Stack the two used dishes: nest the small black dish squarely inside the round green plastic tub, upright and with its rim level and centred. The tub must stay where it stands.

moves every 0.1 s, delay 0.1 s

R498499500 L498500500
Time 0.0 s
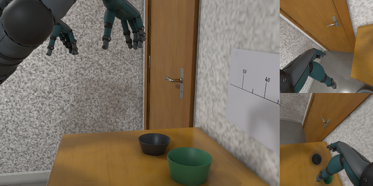C512 R487503437500600500557500582096t515488623i521606624m504606625r487607622l472604602e452492366 L431511492500600500443500418096t515512623i521394624m504394625r487393622l472396602e361475509

hold
Ri501500500r500489501l500498501
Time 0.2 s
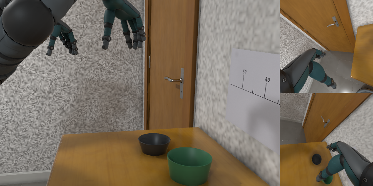C512 R487503437500600500557500582096t515488623i521606624m504606625r487607622l472604602e452492366 L431511492500600500443500418096t515512623i521394624m504394625r487393622l472396602e361475509

R498500499i502500500m501500500r500458494l502476507
Rm502500500r502436467l506446496
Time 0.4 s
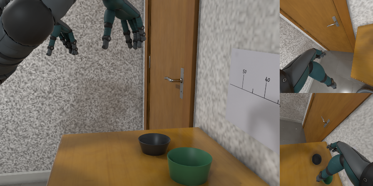C512 R487503437500600500557500582096t515488623i522605624m504606625r487601622l472603603e452492366 L431511492500600500443499418096t515512623i521394624m504394625r487393622l472396602e361475509

Rr503447447l507438468
Ri501500500r502475452l504461454
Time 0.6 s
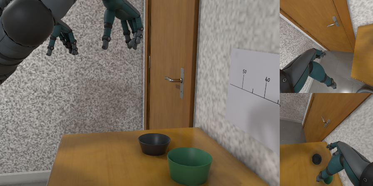C512 R486503437500600500557500582096t515488623i523605624m505606625r488552605l476565606e452492366 L431511492500600500443499418096t515512623i521394624m504394625r487393622l472396602e361475510

Rl501487464
Rl501500483
